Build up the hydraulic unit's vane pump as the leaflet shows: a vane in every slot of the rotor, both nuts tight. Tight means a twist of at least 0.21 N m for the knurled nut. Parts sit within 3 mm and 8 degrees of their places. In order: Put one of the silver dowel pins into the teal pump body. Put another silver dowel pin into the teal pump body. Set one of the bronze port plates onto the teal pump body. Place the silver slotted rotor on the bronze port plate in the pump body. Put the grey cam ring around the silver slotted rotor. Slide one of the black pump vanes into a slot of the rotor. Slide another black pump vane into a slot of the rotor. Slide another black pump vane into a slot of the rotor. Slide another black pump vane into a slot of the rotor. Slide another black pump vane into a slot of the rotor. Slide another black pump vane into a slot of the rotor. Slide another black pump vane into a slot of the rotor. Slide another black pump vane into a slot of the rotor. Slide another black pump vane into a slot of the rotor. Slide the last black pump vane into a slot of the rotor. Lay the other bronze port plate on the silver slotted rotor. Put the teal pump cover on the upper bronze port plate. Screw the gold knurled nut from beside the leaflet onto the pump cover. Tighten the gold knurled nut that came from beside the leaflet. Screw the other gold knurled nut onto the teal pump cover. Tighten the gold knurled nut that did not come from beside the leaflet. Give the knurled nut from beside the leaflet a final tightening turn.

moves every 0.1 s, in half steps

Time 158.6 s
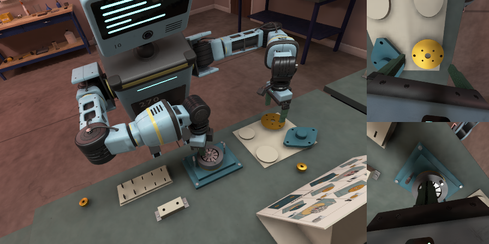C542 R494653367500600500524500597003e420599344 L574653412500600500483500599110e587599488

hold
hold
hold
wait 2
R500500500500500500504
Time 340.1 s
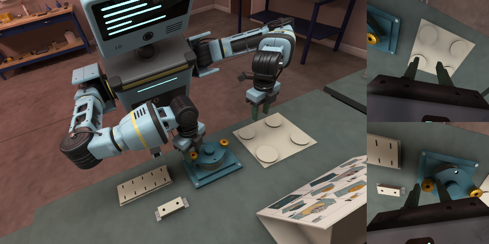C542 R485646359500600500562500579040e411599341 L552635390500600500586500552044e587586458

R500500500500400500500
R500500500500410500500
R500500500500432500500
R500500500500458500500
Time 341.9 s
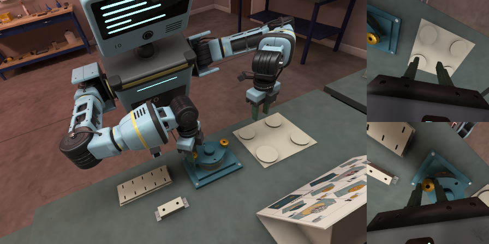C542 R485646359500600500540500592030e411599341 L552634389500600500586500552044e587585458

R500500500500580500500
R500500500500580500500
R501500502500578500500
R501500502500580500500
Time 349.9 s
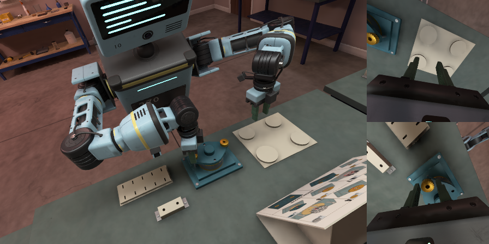C542 R485647360500600500503500600040e411600341 L552635390500600500586500552044e587586458

hold
hold
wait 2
R498500501500516500500
R500500500500536500500
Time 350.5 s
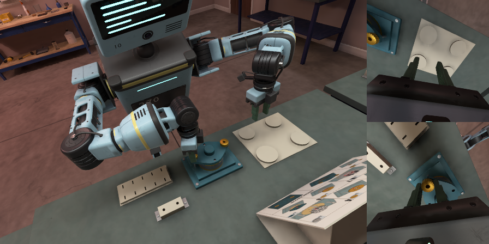C542 R485647359500600500505500600030e411600341 L552635390500600500586500552044e587586458

R500500500500556500500
R500500500500570500500e499492498
R500500500500578500500
R498500501500578500500
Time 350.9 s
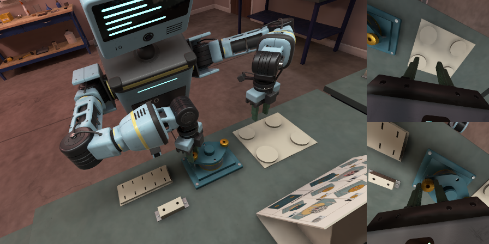C542 R485647359500600500554500584030e411599341 L551635390500600500586500552044e587587458

R499500503500580500500
R499500503500580500500
R501500502500578500500
R499500503500578500500
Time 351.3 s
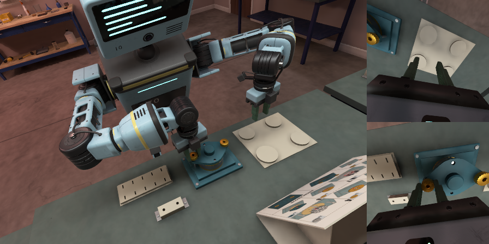C542 R485647359500600500592500540030e411599341 L551635390500600500586500552044e587587458

R501500502500580500500
R501500502500580500500
R501500502500580500500
R501500502500578500500
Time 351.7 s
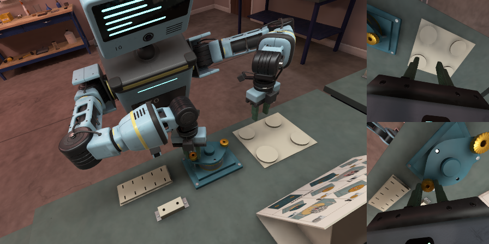C542 R485647359500600500599500489030e410599341 L551635390500600500586500552044e587587458

R501500502500578500500
R501500502500580500500e501490502
R501500502500580500500
R501500502500578500500
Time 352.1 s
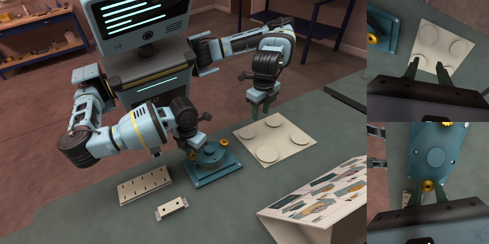C542 R485647359500600500571500429030e410597341 L552634389500600500586500552044e587586458

R501500502500578500500
R501500502500580500500
R501500502500580500500
R500500500500578500500
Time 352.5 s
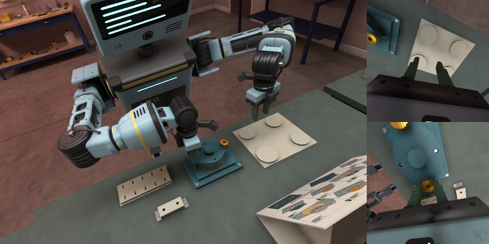C542 R485647359500600500526500403030e410597341 L551635390500600500586500552044e587586458

R502500499500578500500
R502500499500580500500
R502500499500580500500e500490500
R502500499500580500500
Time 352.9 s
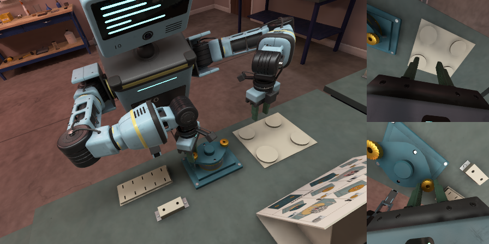C542 R485647359500600500461500408030e410596341 L551635390500600500586500552044e587586458

R500500500500578500500
R500500500500578500500
R502500499500580500500
R502500499500580500500
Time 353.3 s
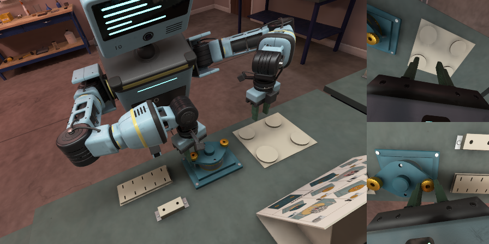C542 R485647359500600500420500439030e410596341 L552634390500600500586500552044e587586458

R500500500500580500500
R500500500500580500500
R500500500500578500500
R500500500500578500500
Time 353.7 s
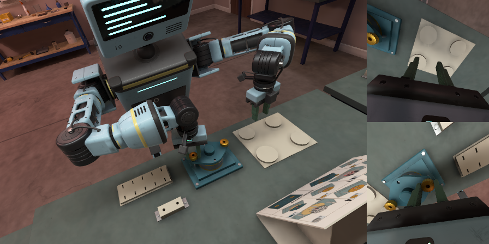C542 R485647359500600500400500495030e410595341 L552635390500600500586500552044e587586458

R500500500500578500500
R500500500500580500500e498488501
R500500500500580500500
R500500500500576500500
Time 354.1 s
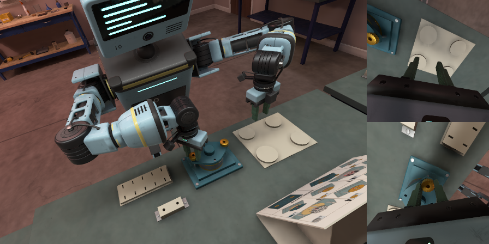C542 R485647359500600500414500552030e410593341 L552635390500600500586500552044e587586458

R500500500500562500500
R500500500500546500500
R500500500500524500500
R500500500500508500500
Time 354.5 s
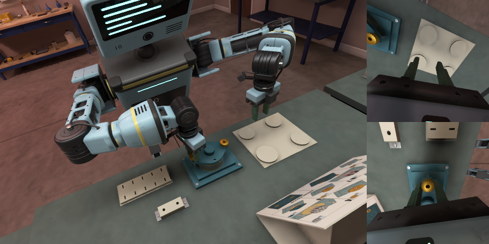C542 R485647359500600500443500582030e410593341 L552635390500600500586500552044e587586458

hold
hold
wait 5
R500500500500500500515
R500500500500500500510
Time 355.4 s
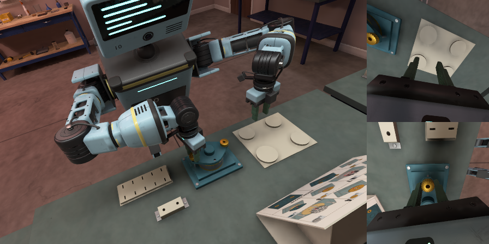C542 R485647359500600500444500583038e410593341 L552635390500600500586500552044e587586458

hold
hold
R500500500500490500500
R500500500500470500500
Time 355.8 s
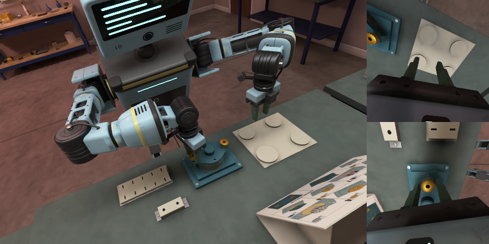C542 R485647359500600500439500579040e410593341 L552635390500600500586500552044e587586458

R500500500500446500500
R500500500500422500500
R500500500500406500500
R500500500500400500500
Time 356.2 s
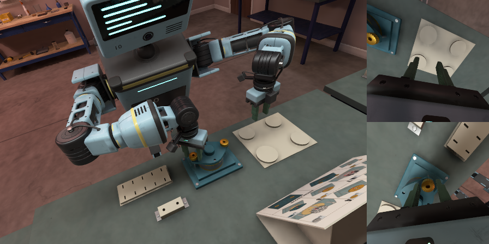C542 R485647359500600500408500539040e411594341 L552635390500600500586500552044e587586458

R500500500500400500500
R500500500500400500500
R500500500500400500500
R500500500500400500500e500498500
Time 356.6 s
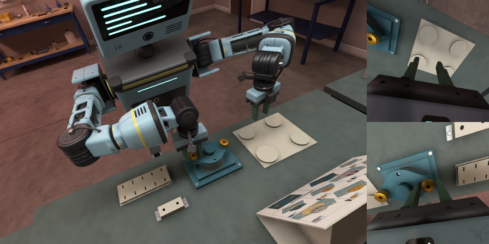C542 R485647359500600500410500457040e411596341 L552635390500600500586500552044e587586458

R500500500500400500500
R500500500500400500500
R500500500500400500500
R500500500500400500500
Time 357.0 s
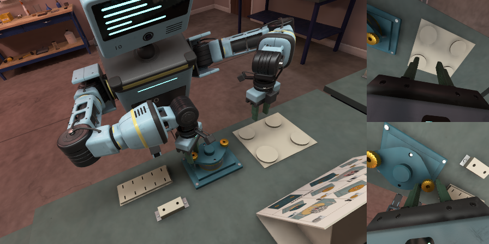C542 R485647359500600500464500407040e411596341 L551635390500600500586500552044e587586458

R500500500502400499500
R500500500502400499500
R500500500500400500500
R500500500500400500500
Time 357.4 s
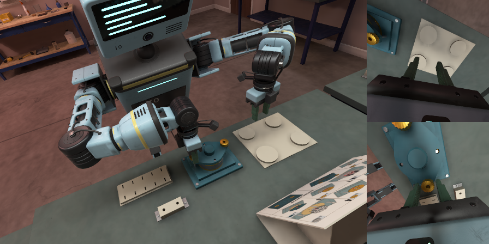C542 R485647359500600500537500407040e411598341 L551635390500600500586500552044e587586458

R501500502500400500500e500498500
R500500500500400500500e498496501
R500500500500400500500
R500500500500400500500
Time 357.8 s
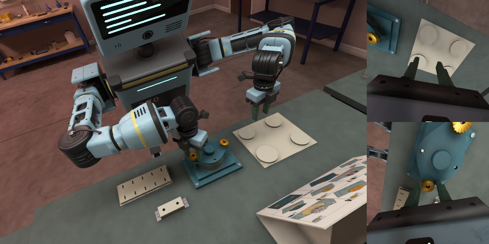C542 R485647359500600500591500458040e411598341 L552634390500600500586500552044e587585458

R500502500500400500500
R500498500500400500500
R500500500500400500500
R500500500500400500500
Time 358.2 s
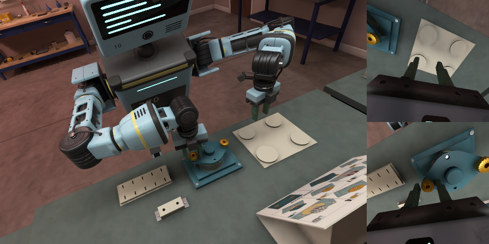C542 R485647359500600500595500531040e411599341 L551635390500600500586500552044e587586458

R500500500500398500500
R500500500500398500500
R500502500500400500500
R500500500500400500500
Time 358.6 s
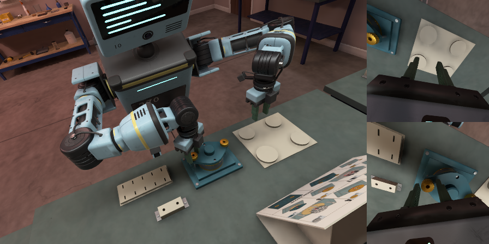C542 R485647359500600500556500583040e411600341 L552635390500600500586500552044e587586458

R500500500500408500500
R500500500500428500500
R500500500500454500500
R500500500500480500500
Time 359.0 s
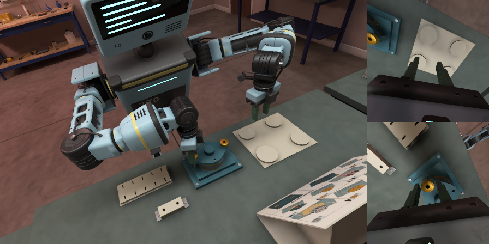C542 R485647359500600500503500600040e411600341 L552635390500600500586500552044e587586458

hold
R500500500500500500500
R500500500500500500460
hold
hold
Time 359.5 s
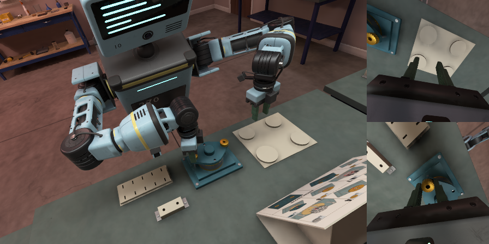C542 R485647359500600500503500600030e411600341 L552635390500600500586500552044e587586458

hold
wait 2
R500500500500514500500
R500500500500530500500
R500500500500546500500
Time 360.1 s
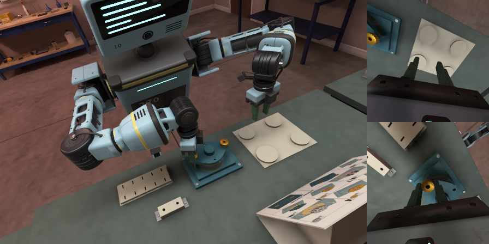C542 R485647359500600500510500599030e411600341 L552635390500600500586500552044e587586458

R500500500500558500500e500492500
R500500500500562500500
R500500500500564500500
R500500500500564500500
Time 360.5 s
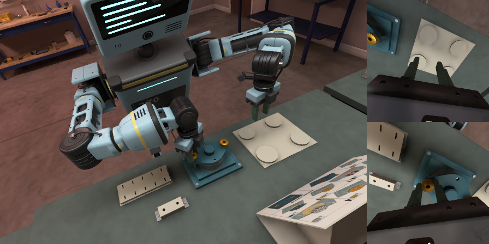C542 R485647359500600500556500583030e411599341 L551635390500600500586500552044e587586458

R500500500500564500500
R500500500500564500500
R500500500500564500500
R500500500500564500500
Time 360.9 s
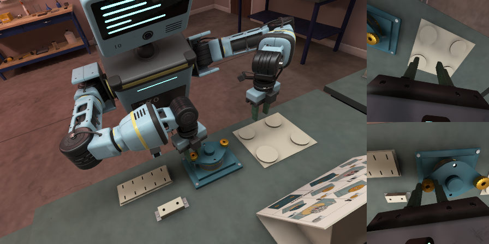C542 R485647359500600500588500548030e411599341 L551635390500600500586500552044e587586458

R500500500500566500500
R500498500500566500500
R500498500500564500500e500492500
R500498500500564500500e500490500
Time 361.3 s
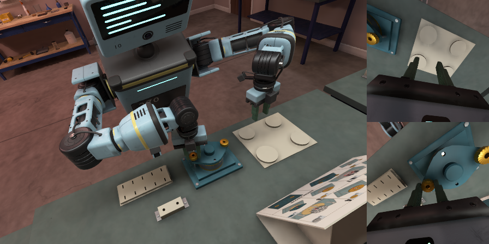C542 R485647359500600500600500501030e410599341 L552635390500600500586500552044e587586458

R500498500500564500500
R500498500500564500500
R501498502500564500500
R501498502500564500500
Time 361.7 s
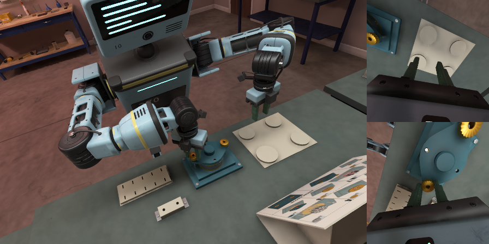C542 R485647359500600500589500454030e410598341 L552635390500600500586500552044e587586458

R500498500500564500500
R500498500500564500500
R500498500500564500500
R500498500500552500500
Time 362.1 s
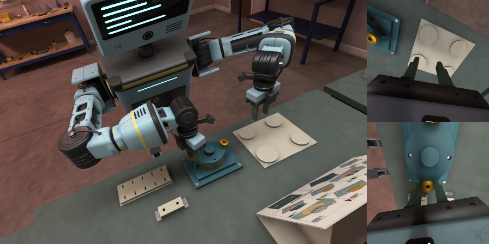C542 R485647359500600500562500422030e410598341 L552635390500600500586500552044e587586458

R500498500500536500500
R500498500500520500500
hold
hold
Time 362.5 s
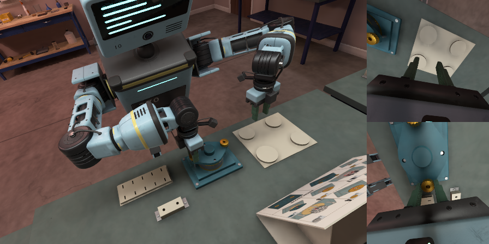C542 R485647359500600500543500409030e410598341 L552635390500600500586500552044e587586458

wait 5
R500496500
hold
hold
hold
hold
R500496500500506500500
R500496500500516500500
R500496500500524500500
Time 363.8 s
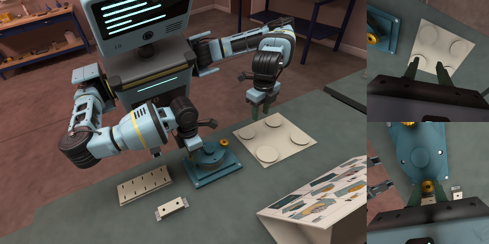C542 R485647359500600500535500406030e410598341 L552635390500600500586500552044e587586458

R500496500500530500500
R500496500500534500500e500490500
R500496500500536500500
R500496500500536500500
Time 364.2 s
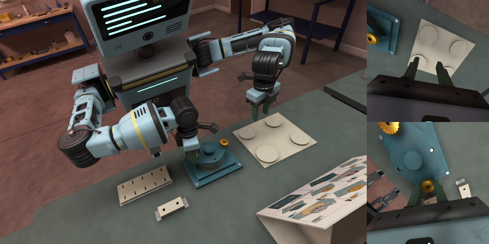C542 R485647359500600500511500401030e410597341 L551635390500600500586500552044e587586458

R500496500500534500500
R500496500500534500500
R500496500500536500500
R500496500500536500500
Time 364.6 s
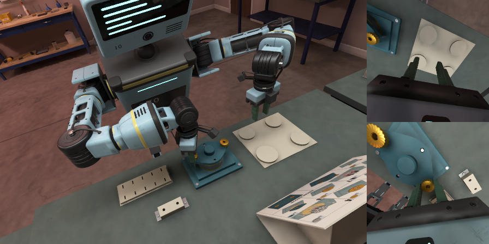C542 R485647359500600500485500401030e410597341 L552635390500600500586500552044e587586458

R500496500500534500500
R500496500500528500500
R500496500500522500500
hold
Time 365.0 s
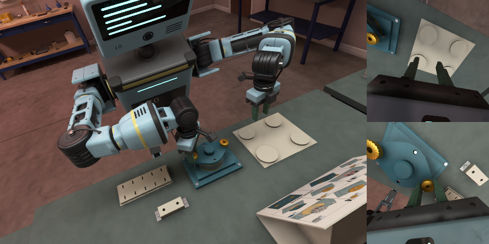C542 R485647359500600500468500405030e410597341 L552635390500600500586500552044e587586458

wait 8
R500494500500502500500
hold
hold
R500494500500506500500
R500494500500512500500
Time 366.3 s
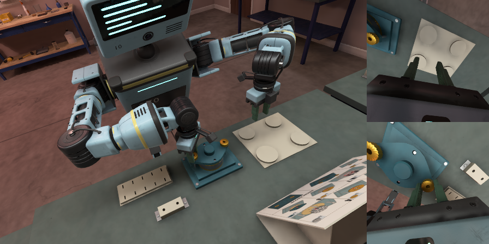C542 R485647359500600500465500406030e410597341 L552635390500600500586500552044e587586458

R500494500500518500500
R500494500500520500500
R500496500500522500500
R500496500500522500500
